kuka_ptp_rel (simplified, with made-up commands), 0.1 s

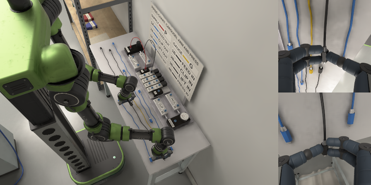R joints 27 1 85 -18 -106 -23, 406 -430 840, 24 -17 -96, 97 -2 24, 5, tips 0 -11 128, 12 11 131, -12 11 131. L joints -38 1 85 13 -109 49, 368 14 839, 24 17 -96, -96 -8 -25, 5, tips 0 11 128, 12 -12 131, -12 -11 131. Torso joints 767. Base. Camera 118 -696 2105, 23 49 -84, 91 -42 0

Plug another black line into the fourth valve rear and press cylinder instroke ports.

R: PTP_REL {A1 1.27, A2 -1.13, A3 2.47, A4 3.34, A5 0.32, A6 0.78}
R: GRIP(0.0)
L: PTP_REL {A1 0.56, A2 -2.88, A3 3.75, A4 0.51, A5 4.47, A6 0.57}
L: GRIP(0.0)
L: SET_thumb({thumb_x 0.0, thumb_y -1.0, thumb_z 0.0})
L: SET_middle({middle_x 0.0, middle_y 1.0, middle_z 0.0})
